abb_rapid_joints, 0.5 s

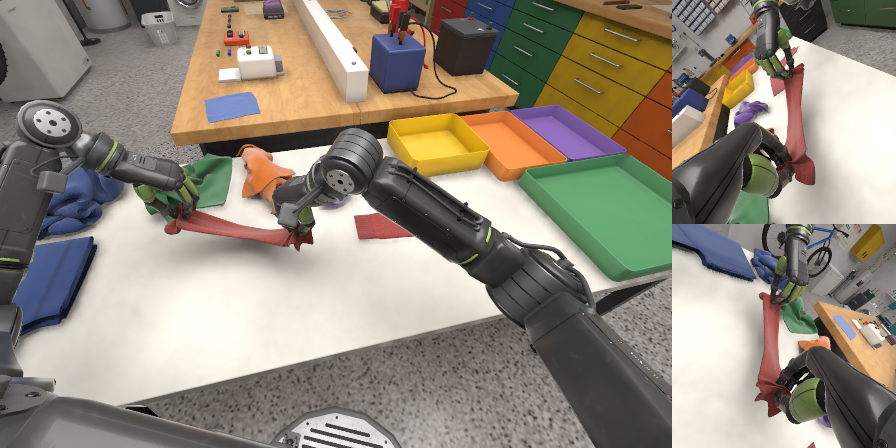R joints 63 1 -62 94 52 -80 15, 424 158 130, 0 0 -100, 44 90 0, 4, tips 16 40 122, 21 58 124, 4 60 124, -12 57 122, -28 59 109. L joints 23 58 5 93 90 -99 -52, 420 407 126, -1 0 -100, -45 89 1, 3, tips 16 -41 122, 21 -59 125, 4 -60 124, -12 -57 122, -27 -59 109. Torso joints 381. Base. Head 11 49. Camera 99 19 547, 64 13 -76, 20 -98 0
T_ROB_R: MoveAbsJ [63.2,0.7,-62.2,94.3,52.3,-80.3,14.7], vmax, fine, tool0;
T_ROB_R: g_MoveTo 3.9;
T_ROB_R: Set_thumb [16.1,40.3,121.5];
T_ROB_R: Set_index [21.1,58.3,123.8];
T_ROB_R: Set_middle [4.0,60.1,124.0];
T_ROB_R: Set_ring [-12.3,57.2,121.7];
T_ROB_R: Set_little [-28.0,59.2,109.0];
T_ROB_L: MoveAbsJ [23.1,57.6,4.9,93.3,90.5,-99.0,-51.9], vmax, fine, tool0;
T_ROB_L: g_MoveTo 2.9;
T_ROB_L: Set_thumb [16.0,-41.4,121.8];
T_ROB_L: Set_index [20.6,-58.9,124.6];
T_ROB_L: Set_middle [4.3,-59.5,124.2];
T_ROB_L: Set_ring [-12.5,-56.6,121.8];
T_ROB_L: Set_little [-27.2,-58.7,108.8];
Set_torso [381.0];
Set_base [0.0,0.0,0.0];
Set_head [11.4,49.0];

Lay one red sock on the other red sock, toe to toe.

T_ROB_R: MoveAbsJ [63.5,5.0,-59.6,96.2,55.4,-81.1,11.9], vmax, fine, tool0;
T_ROB_R: g_MoveTo 1.0;
T_ROB_R: Set_thumb [16.1,42.3,120.8];
T_ROB_R: Set_index [21.0,56.5,123.1];
T_ROB_R: Set_middle [4.0,60.0,123.9];
T_ROB_R: Set_ring [-12.3,57.5,121.7];
T_ROB_R: Set_little [-27.9,59.8,109.0];
T_ROB_L: MoveAbsJ [31.2,54.1,-2.1,93.1,87.7,-98.9,-48.2], vmax, fine, tool0;
T_ROB_L: g_MoveTo 0.0;
T_ROB_L: Set_thumb [16.1,-46.2,119.9];
T_ROB_L: Set_index [21.0,-55.4,123.4];
T_ROB_L: Set_middle [4.3,-58.2,123.6];
T_ROB_L: Set_ring [-12.5,-56.5,121.8];
T_ROB_L: Set_little [-27.4,-58.2,108.8];
